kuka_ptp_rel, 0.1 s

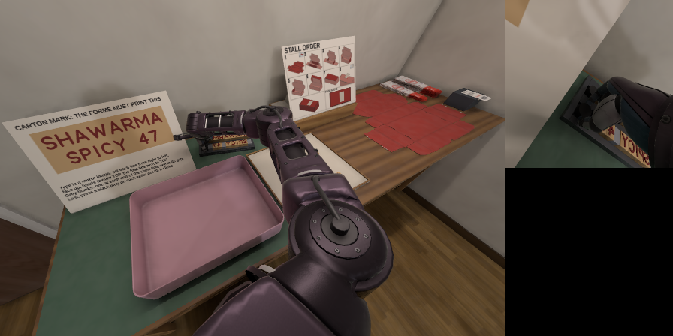R joints 79 48 -94 72 50 -63 75, 621 -344 31, 0 0 -100, 79 -62 0, 12, tips 12 22 104, 13 56 105, 5 37 53, -9 34 48, -18 33 44. Torso joints 604. Base. Head -49 49. Camera 102 -62 522, 43 -50 -75, -76 -65 0

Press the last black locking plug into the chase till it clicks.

PTP_REL {A1 0.06, A2 0.07, A3 0.03, A4 0.15, A5 -0.02, A6 -0.12, A7 0.02}
GRIP(0.0)
SET_index({index_x -0.1, index_y -1.0, index_z 0.0})
